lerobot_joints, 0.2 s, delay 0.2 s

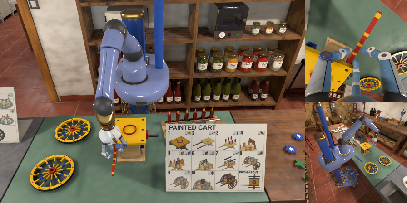R joints 10 45 1 86 1 49 81, 585 -77 151, 0 3 -100, -2 -100 -3, 33, tips 0 -25 147, 20 12 146, -21 12 146. Torso joints 595. Base. Camera 1284 90 937, -80 1 -60, 3 100 -2
{"j1.pos": 10.2, "j2.pos": 44.9, "j3.pos": 1.5, "j4.pos": 86.3, "j5.pos": 0.9, "j6.pos": 49.1, "j7.pos": 81.5, "grip.pos": 23, "thumb_x.pos": 0.0, "thumb_y.pos": -25.4, "thumb_z.pos": 146.7, "index_x.pos": 20.5, "index_y.pos": 12.3, "index_z.pos": 146.3, "middle_x.pos": -20.6, "middle_y.pos": 12.3, "middle_z.pos": 146.1, "t1.pos": 594.9, "forward.pos": 0.0, "left.pos": 0.0, "turn_left.pos": 0.0}

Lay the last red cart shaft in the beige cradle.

{"j1.pos": 6.4, "j2.pos": 33.3, "j3.pos": 4.7, "j4.pos": 98.4, "j5.pos": -1.2, "j6.pos": 48.7, "j7.pos": 76.0, "grip.pos": 23, "thumb_x.pos": 0.0, "thumb_y.pos": -25.1, "thumb_z.pos": 146.8, "index_x.pos": 21.5, "index_y.pos": 12.6, "index_z.pos": 146.0, "middle_x.pos": -21.3, "middle_y.pos": 12.2, "middle_z.pos": 146.1, "t1.pos": 594.8, "forward.pos": 0.0, "left.pos": 0.0, "turn_left.pos": 0.0}
